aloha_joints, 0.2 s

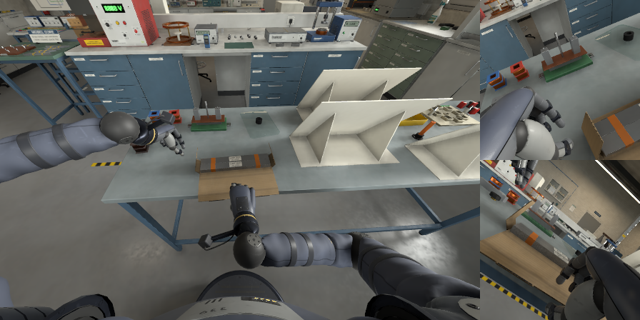R joints 30 20 -84 128 -38 -94 73, 409 15 9, 56 6 -83, 83 9 56, 17, tips 15 24 125, 15 70 126, 7 43 74, -10 40 67, -21 39 60. L joints 90 64 -94 119 -121 56 -103, 539 209 107, 4 -31 -95, -99 -11 0, 8, tips 15 -30 124, 15 -64 125, 7 -44 74, -10 -40 66, -21 -39 60. Torso joints 668. Base. Head 0 49. Camera 128 0 517, 66 0 -75, 0 -100 0
[1.578, 1.120, -1.648, 2.073, -2.112, 0.975, -1.798, 0.08, 0.015, -0.030, 0.124, 0.015, -0.064, 0.125, 0.007, -0.044, 0.074, -0.010, -0.040, 0.066, -0.021, -0.039, 0.060, 0.520, 0.356, -1.462, 2.229, -0.660, -1.644, 1.271, 0.18, 0.015, 0.024, 0.125, 0.015, 0.070, 0.126, 0.007, 0.043, 0.074, -0.010, 0.040, 0.067, -0.021, 0.039, 0.060, 0.668, 0.000, 0.000, 0.000, 0.000, 0.850]

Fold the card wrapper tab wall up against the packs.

[1.571, 1.170, -1.649, 2.061, -2.085, 0.951, -1.866, 0.09, 0.015, -0.030, 0.124, 0.015, -0.065, 0.126, 0.006, -0.044, 0.075, -0.010, -0.040, 0.066, -0.021, -0.039, 0.060, 0.521, 0.348, -1.467, 2.203, -0.678, -1.628, 1.285, 0.18, 0.015, 0.024, 0.124, 0.015, 0.070, 0.125, 0.006, 0.043, 0.074, -0.010, 0.040, 0.066, -0.021, 0.040, 0.059, 0.668, 0.000, 0.000, 0.000, 0.000, 0.850]
